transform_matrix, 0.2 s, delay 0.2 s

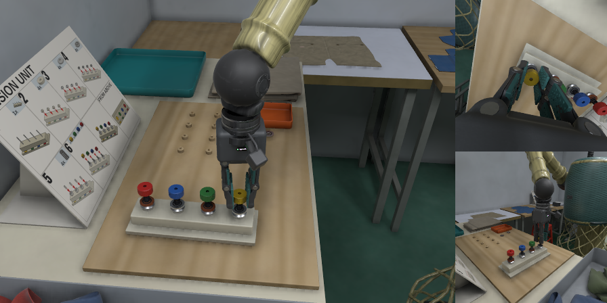R 621 295 906, 0 0 -100, 87 49 0, 24. Base. Camera 374 843 1426, 36 -73 -58, -90 -44 0
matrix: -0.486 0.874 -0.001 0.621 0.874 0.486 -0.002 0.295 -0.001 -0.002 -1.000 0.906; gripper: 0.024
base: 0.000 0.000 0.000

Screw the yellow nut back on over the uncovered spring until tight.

matrix: -0.750 0.661 0.000 0.621 0.661 0.750 -0.002 0.295 -0.001 -0.001 -1.000 0.906; gripper: 0.036
